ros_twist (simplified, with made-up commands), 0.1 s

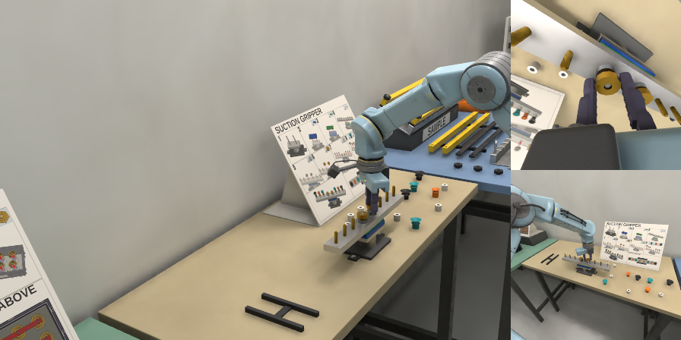R 630 -48 108, 0 0 -100, -70 71 0, 27. Base. Camera 28 1241 715, 56 -76 -34, -81 -58 -5

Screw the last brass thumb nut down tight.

twist: {linear: {x: -0.025, y: -0.013, z: 0.000}, angular: {x: -0.01, y: 0.02, z: -2.11}}
gripper: {position: 0.000}
cmd_vel: {linear: {x: 0.000, y: 0.000}, angular: {z: 0.00}}
